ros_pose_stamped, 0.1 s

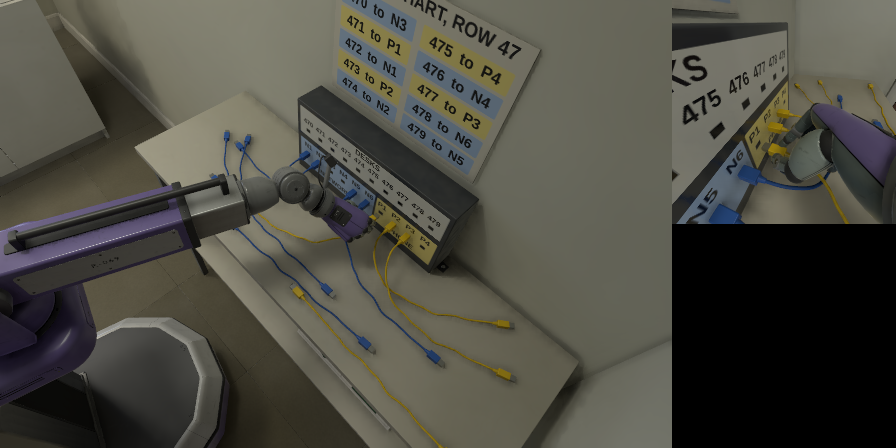R 770 -139 81, 62 14 -77, 23 -97 1, 0, tips 16 37 121, 16 61 122, 7 33 70, -8 29 64, -17 31 57. Base. Camera 379 -552 873, 33 46 -82, 85 -52 5
pose: {position: {x: 0.7699, y: -0.1392, z: 0.0810}, orientation: {x: -0.934, y: -0.111, z: -0.337, w: 0.037}}
gripper: {position: 0.0000}
thumb: {thumb_x: 0.0159, thumb_y: 0.0369, thumb_z: 0.1215}
index: {index_x: 0.0159, index_y: 0.0613, index_z: 0.1220}
middle: {middle_x: 0.0070, middle_y: 0.0325, middle_z: 0.0702}
ring: {ring_x: -0.0076, ring_y: 0.0290, ring_z: 0.0642}
little: {little_x: -0.0170, little_y: 0.0313, little_z: 0.0566}
base: {forward: 0.0000, left: 0.0000, turn_left: 0.000}

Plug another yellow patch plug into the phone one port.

pose: {position: {x: 0.7700, y: -0.1397, z: 0.0806}, orientation: {x: -0.934, y: -0.110, z: -0.338, w: 0.038}}
thumb: {thumb_x: 0.0179, thumb_y: 0.0470, thumb_z: 0.1175}
index: {index_x: 0.0169, index_y: 0.0513, index_z: 0.1190}
middle: {middle_x: 0.0070, middle_y: 0.0325, middle_z: 0.0692}
ring: {ring_x: -0.0078, ring_y: 0.0291, ring_z: 0.0635}
little: {little_x: -0.0166, little_y: 0.0313, little_z: 0.0573}
base: {forward: 0.0001, left: 0.0001, turn_left: 0.000}
